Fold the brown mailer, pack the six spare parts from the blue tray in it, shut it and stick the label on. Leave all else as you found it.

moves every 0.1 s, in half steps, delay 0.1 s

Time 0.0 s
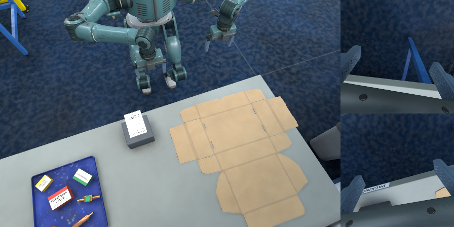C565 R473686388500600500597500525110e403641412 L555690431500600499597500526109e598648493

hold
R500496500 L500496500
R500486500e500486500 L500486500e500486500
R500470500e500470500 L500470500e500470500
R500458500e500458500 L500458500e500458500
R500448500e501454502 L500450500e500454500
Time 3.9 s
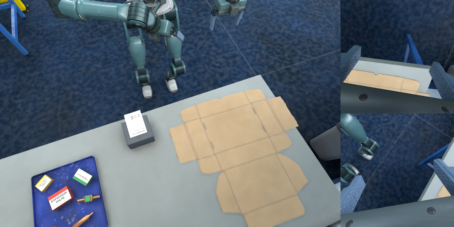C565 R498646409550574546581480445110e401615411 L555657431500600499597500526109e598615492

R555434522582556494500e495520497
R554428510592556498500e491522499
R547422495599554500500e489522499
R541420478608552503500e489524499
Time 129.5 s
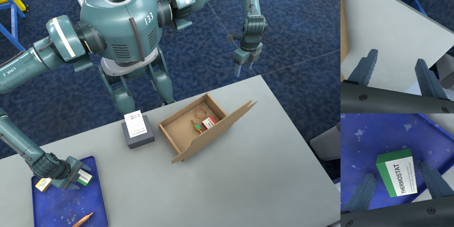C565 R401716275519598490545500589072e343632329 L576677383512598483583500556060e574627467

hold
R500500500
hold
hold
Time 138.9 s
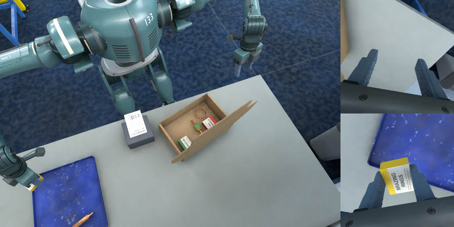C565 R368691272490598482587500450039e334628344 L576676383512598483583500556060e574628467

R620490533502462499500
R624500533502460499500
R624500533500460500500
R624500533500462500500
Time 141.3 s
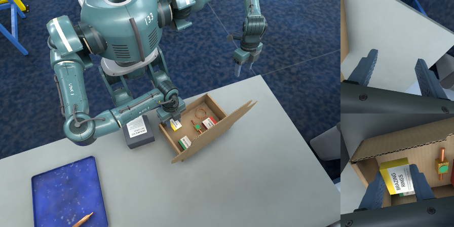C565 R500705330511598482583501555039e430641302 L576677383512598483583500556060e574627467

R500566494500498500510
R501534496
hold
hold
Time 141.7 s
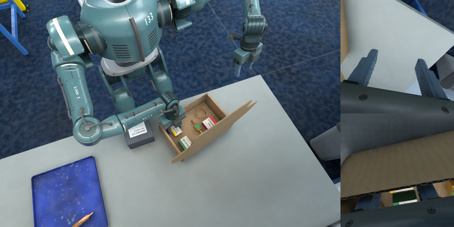C565 R501716329511598483583500556049e430646304 L576676383512598483583500556060e574627467

hold
hold
R495470504
R492436509e494460489
R489404510
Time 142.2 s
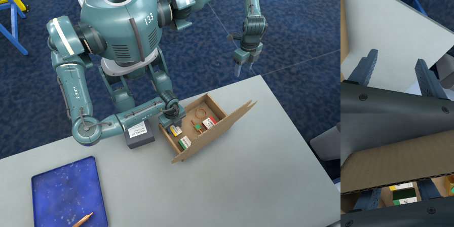C565 R500710330512598483583500556049e430643302 L576676383512598483583500556060e574627467

R480392504500502500500
R461404477
R440428446
R425462419
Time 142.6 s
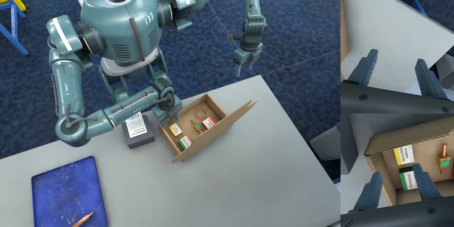C565 R492690325512598482583500555049e420632299 L576677383512598483583500556060e574627467

R421488406e380484486
R419500400e381486496
R419502400500502500495
R417504401500516500500
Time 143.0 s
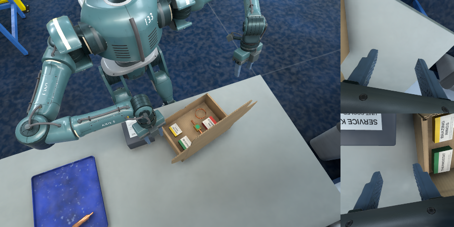C565 R475689305512598483583499555045e396630298 L576677383512598483583500556060e574627467

R416506403501532502500
R415510406501550502500
R415512406498562501500e443502518
R413512406498568501500e451500518
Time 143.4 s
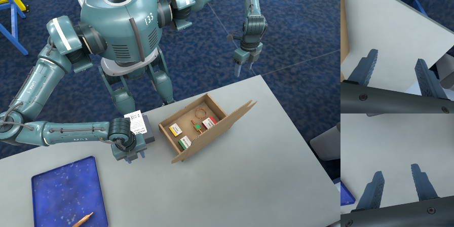C565 R457691285506598480597499525044e380631302 L576676383512598483583500556060e574627467

R411512407498570501500e457496516
R412514409501570502500
R414512408500568500500
R414510408500568500500
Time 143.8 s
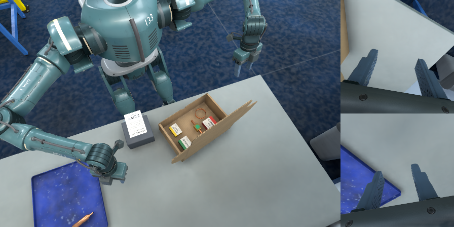C565 R439693266495598480597500475044e372631305 L576676383512598483583500556060e574628467

R414512408498568501500
R416512409499566503500e506502498
R420512415499562503500e515498493
R435508429498552501500
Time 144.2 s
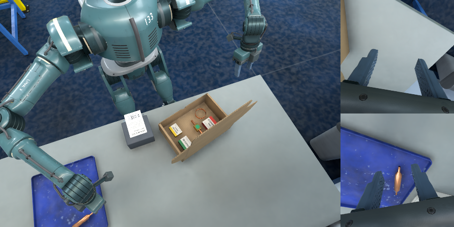C565 R420695247486598485574500433044e373631305 L576676382512598482583500556060e574627467

R451508446498538501500
R476504470498520501500
R493502490
hold
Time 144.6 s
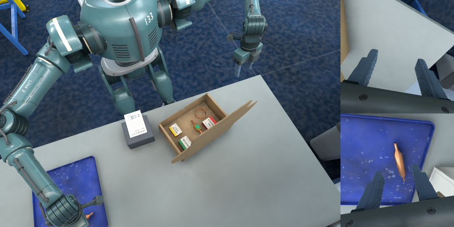C565 R414697240484598488561500420044e375632304 L576677383512598483583500556060e574627467

R501500502500500500500
R497502499
R488520489
R476542478500502500500
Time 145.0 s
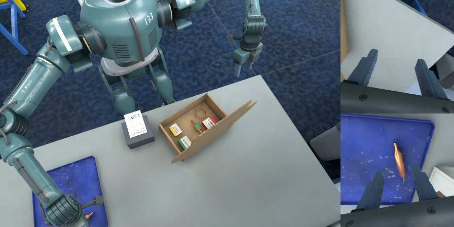C565 R413698239484598487560500420044e375633303 L576677383512598483583500556060e574627467

R470564472
R468574473
R477570480
R486554490
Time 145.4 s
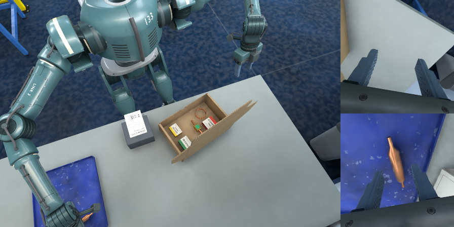C565 R406712234483598488560500420044e379639303 L576677383512598483583500556060e574627467

R496530495
R499510498
hold
R498500501500500500465
R498500501
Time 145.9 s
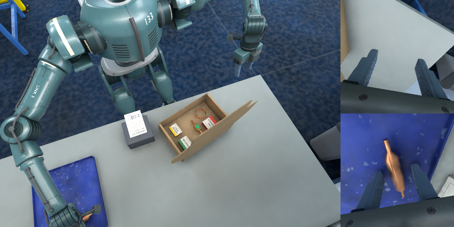C565 R406716233483598488560500420044e380641303 L576677383512598483583500556060e574627467

hold
hold
hold
hold
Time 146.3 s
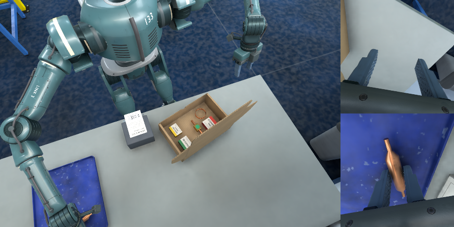C565 R406716233483598488560500420018e380641303 L576677383512598483583500556060e574627467

hold
hold
R500466500
R506432504500498500500e482466502
R527418525500484500500e469458508
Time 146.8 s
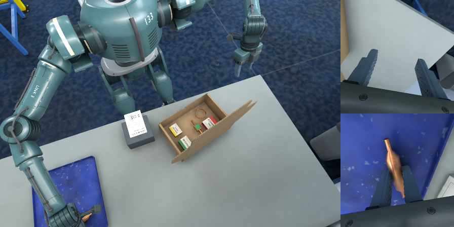C565 R406714233483598488560500420018e379640303 L576677383512598483583500556060e574627467

R550428551500466500500e462462512
R573450575500450500500
R586472590502440499500
R594482596502436499500
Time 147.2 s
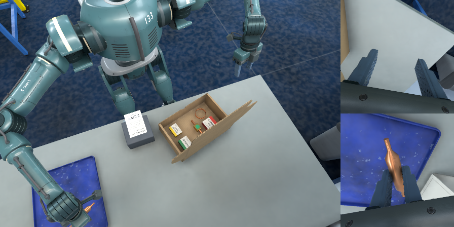C565 R415699243487598484576499435018e372633305 L576676383512598483583500556060e574627467

R595482598502434499500
R595482598502434499500e507494496
R595482598502434499500e520490489
R597484597502434499500e531494486
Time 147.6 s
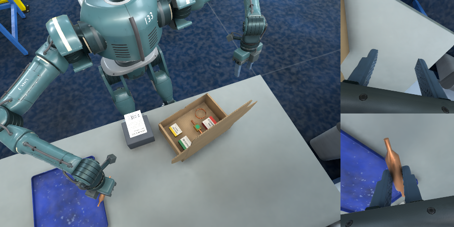C565 R437695265496598479598500482018e372631305 L576677383512598483583500556060e574627467

R597482597500436500500e539496483 Le500500500
R595484598500436500500e550496480
R595484598502436499500e558498479
R598482594502440499500e569498478
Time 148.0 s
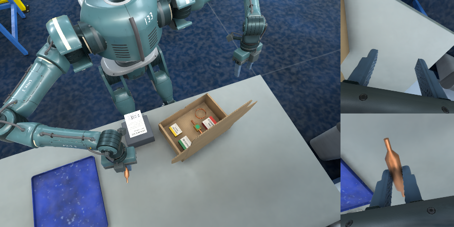C565 R457691286506598480596501529018e382630301 L576677383512598483583500556060e574627467

R598488590502450499500e586498479
R604492582500470500500e603500481
R611496576e622498488
R614500574
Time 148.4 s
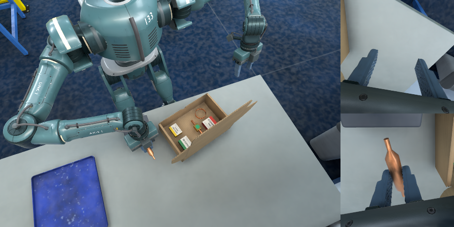C565 R479689304511598483583500556018e403630297 L576676383512598483583500556060e574627467

R614500572
R614498572
R611504569e622502532
R601532560
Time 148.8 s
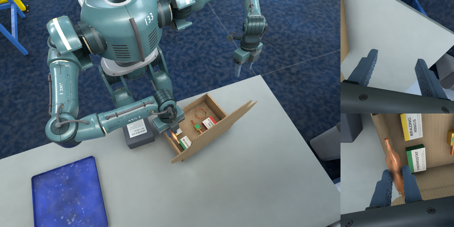C565 R503689319511598483583501555018e431631301 L576676383512598483583500556060e574627467

R584564544
R551596521
R521608501
R506598492
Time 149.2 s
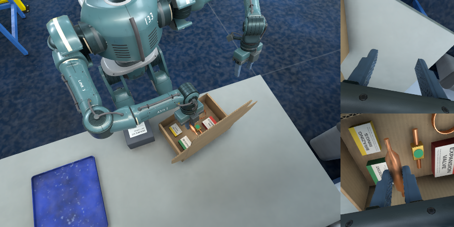C565 R517701327511598483583501555018e443638307 L576677383512598483583500556060e574627467

R501572491499500498510e498532507
R500538494499500498509
hold
R497502499
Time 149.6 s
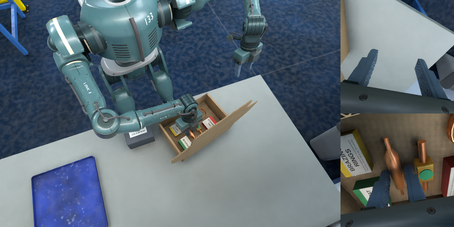C565 R518716325512598483583500555027e444645310 L576676383512598483583500556060e574627467

hold
hold
hold
R497470503 L491500497
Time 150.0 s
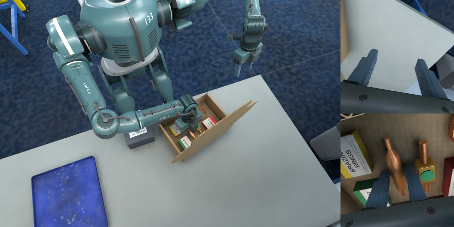C565 R518716325512598483583500555027e443645309 L576677383512598483583500556060e574627467

R494438508 L479500494
R491408511 L475498493500502500500
R485394511e489444485 L474498492
R466392500e472438478 L472498480500502500500
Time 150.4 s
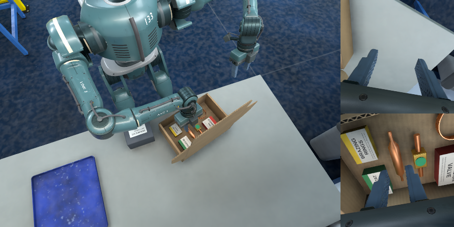C565 R516699327512598483583500555027e442637307 L571676381512598482583500555060e575627466

R444404484 L470500466500504500500
R419434463501502502500 L471498455500504500500
R401462448501504502500 L471498450500504500500
R393480442501506502500 L471498449500504500500
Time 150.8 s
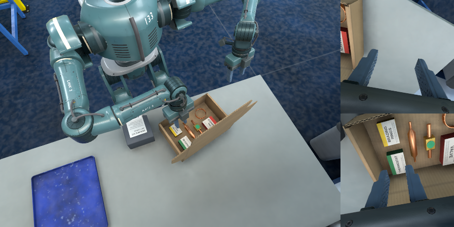C565 R501684321512598482584500554027e426629300 L565676373511598482585500553060e579628455

R392484440e379488478 L471498449500504500500
R392484438501504502500e372484489 L471498449
R390484439501504502500 L471500449500504500500
R390486439501504502500 L472500452
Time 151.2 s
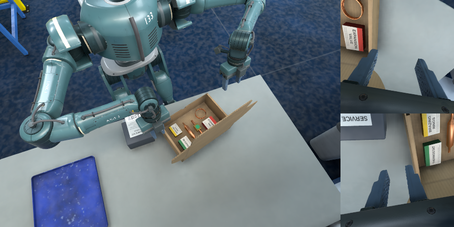C565 R478680309511598482586500552027e400627297 L559676362511598482586500551060e583628441

R392486440500504500500 L475498456500504500500e507496443
R397484443500504500500 L479498463e505494452
R402484445501504502500 L483498468e502498461
R420488454501504502500 L485500473498502501500e502500466
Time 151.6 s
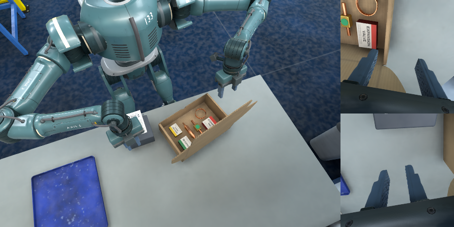C565 R458677298511598482587499550027e381626301 L554676355511598482587499549060e584628432

R441492467 L486500475e499500471
R467496481 L491500484e500498481
hold
hold
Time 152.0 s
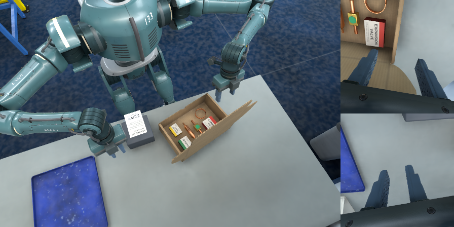C565 R448676292510598482587500549027e367626307 L552675350510598481588500548060e583627426

hold
hold
hold
B496505504
B491513511
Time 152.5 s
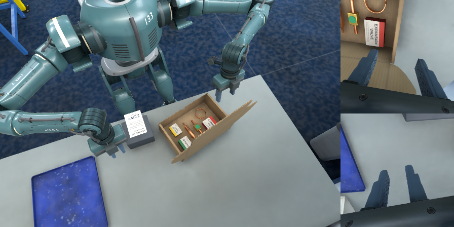C565 R448676293510598482587500549027e368626307 L552675351511598482587500549060e584628427

B485522518
L503500503500500500500 B481526522
B481527523
B483523520
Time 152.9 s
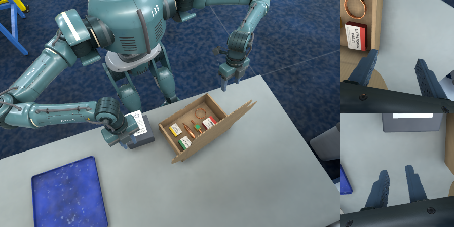C565 R461676304511598483584500554027e380626314 L561675369512598482584500554060e588628446

B489516514
B495507506
hold
hold
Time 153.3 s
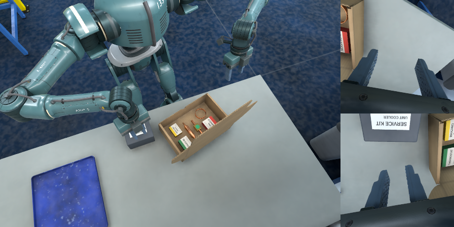C565 R466676309511598483583500556027e385626317 L565675376512598482583500556060e589628454

hold
L501500502
hold
hold
R513486494496478482513 L511494482485520501500
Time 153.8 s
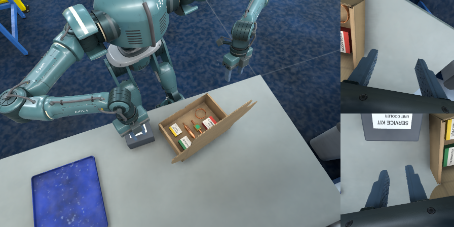C565 R466676309512598483583500556027e385626317 L564675376512598483583500556060e589628454

R526470489493456466500 L522486465472538498500
R531460486493448458500 L529482459466546498500
R533460485493446458500 L528482457464548499500
R533464485493446458500 L529484455464550499500
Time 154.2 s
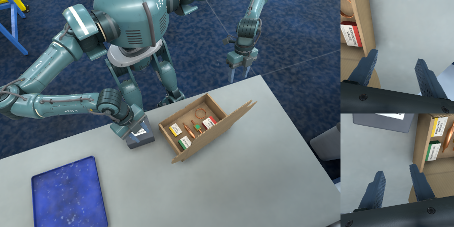C565 R470671307534593485565488575040e377627321 L568673370507594466593506536060e589628460

R533464485491446459500 L528482455464550499500
R533462485490448457500 L528482455464548499500
R533462485492448456500 L528482457462548500500
R531462484493446458500 L530484457464550499500
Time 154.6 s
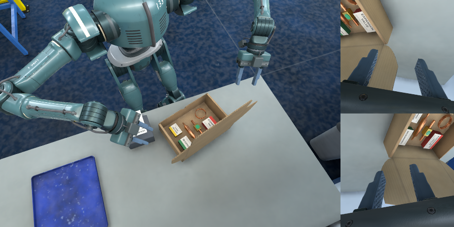C565 R478662304566575502522479595040e370630325 L574669360488580441599511494060e587631467

R533462485491446459500 L529484455463548497500
R533464485490446457500e533516479 L530486450466544498500
R533466485492446456500 L535486445470538499500
R532468483492446456500 L540488435479528499500e506516429
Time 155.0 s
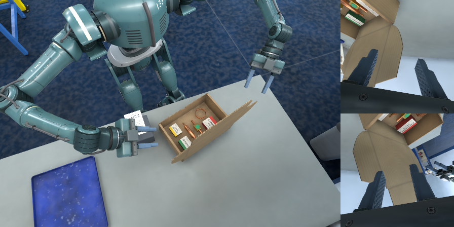C565 R484654300580553527478485596040e377633321 L581666350467564430592504460060e588636461

R536476482491448459500 L541494424487518498500
R548482468493462471500 L532496416
R563490454496478482500 L519500416
R562500452 L497500432
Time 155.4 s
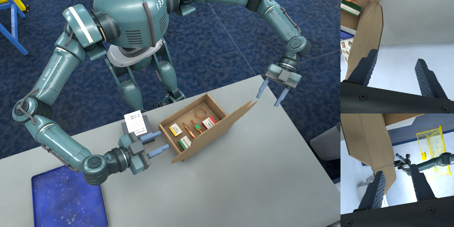C565 R493649295578536551446498584040e396639314 L588664333459558430586501449060e588638442

R548508459 L478500452
R526506475 L480498477499500498500
R510502491 L491500492
hold
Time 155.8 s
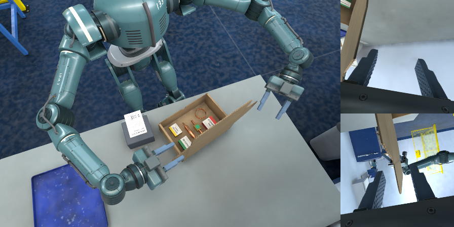C565 R502650288578534552444500583040e406640312 L585664325459558430586500449060e587638436

L500500500
hold
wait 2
R499502498
hold
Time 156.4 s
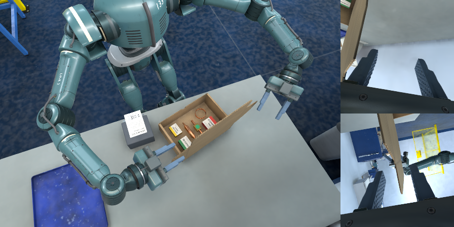C565 R502650287578534552445500583040e406640312 L585664325459558430586500449060e587638436

hold
hold
R538516526500500500486e512502498
R573532550e525514500
R584536559e535518499
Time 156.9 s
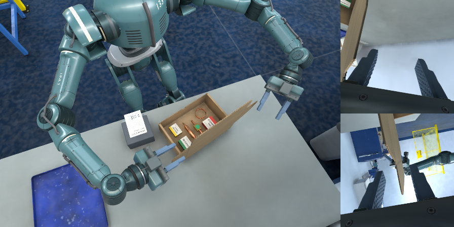C565 R506653291578534552445500583032e409641311 L585664325459558430586500449060e587638436

R567528546500500500472e534514500
R538516526
hold
hold
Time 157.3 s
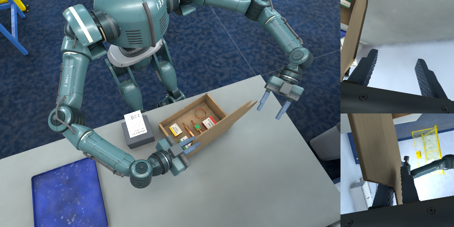C565 R518657298578534552444500583008e413643311 L585664325459558430586500450060e587638436

R500500500
hold
L497500505
L487500523
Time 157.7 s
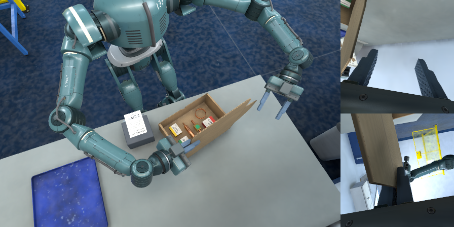C565 R518658299578534552444500583003e413643312 L585664325459558430586500449060e587638436

L473500540498502501500
L463500541493512504500e505504542
L455500531489526510500
L447500519485534513503
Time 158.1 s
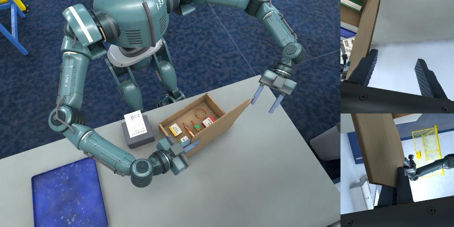C565 R518658299578534553444500583003e413643312 L578664333451554431582500442059e588640444

L440500511483536514503
L434500498484536516500
L432500486486534515500
L439500480488530514500
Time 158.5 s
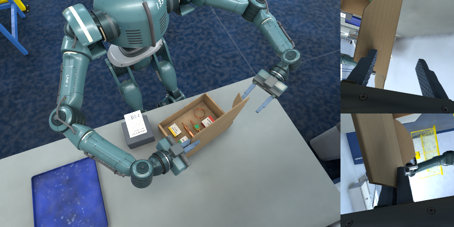C565 R518658299577534553443500582003e414643312 L568664334432542439567500426062e587645442

L447500479491524511486
L456500481496514506500e491506467
L464500478499504503480
L470500478500500500500
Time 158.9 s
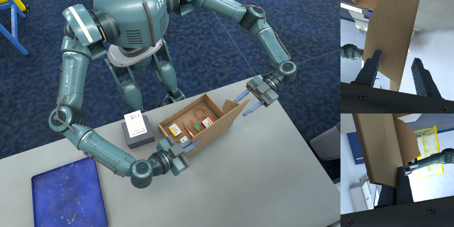C565 R518658298578534552444499583003e413643312 L557664330422534448555500417040e584649432

L476502478500500500480
L481502481
L484500484500500500490
L488500483500500500479
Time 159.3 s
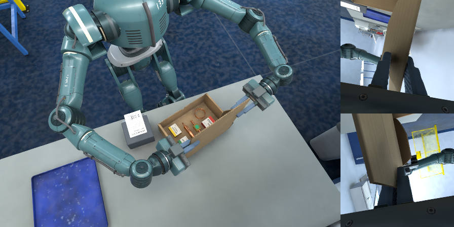C565 R518658298578534553444500583003e413643312 L554664326422534448556500417018e583649429

L492500482
hold
hold
hold
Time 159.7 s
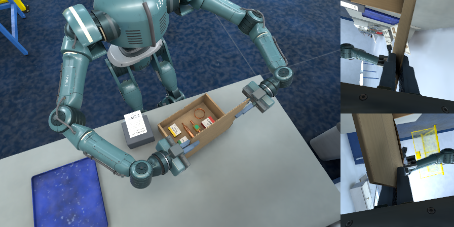C565 R517658298578534553444499583003e413643312 L554664325422534448556500417006e582649428

R505500503499502498527
hold
hold
hold
L501500497
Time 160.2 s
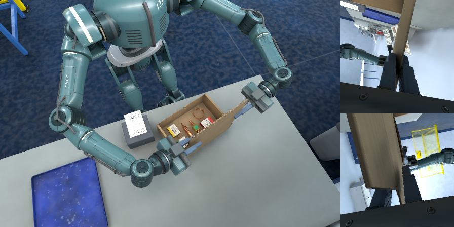C565 R518658299578534552444500583027e413643312 L553664324422534448555500417006e582649427

hold
R482492489500500500532
R452480467
R430470445499502503500
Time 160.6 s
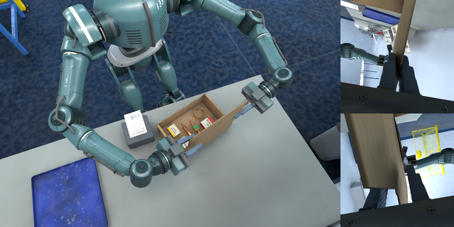C565 R517657298578534552445500583034e412643312 L553664324421534448555500417006e582649427

R423468430497506505500
R442476426495518512500e472468498
R475490424491538524500e470456499
R502504428489552531500
